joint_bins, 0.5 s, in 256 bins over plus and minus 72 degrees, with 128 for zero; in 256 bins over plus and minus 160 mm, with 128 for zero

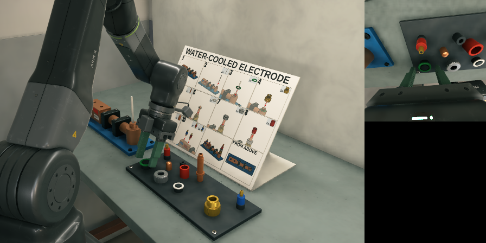R joints -23 46 91 13 62 25, 439 145 38, -37 6 -93, -17 -99 0, 51. Torso joints 489. Base. Camera -155 -508 555, 68 60 -42, 66 -75 0

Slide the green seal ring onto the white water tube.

128 129 128 128 127 128 25 128 128 128 128
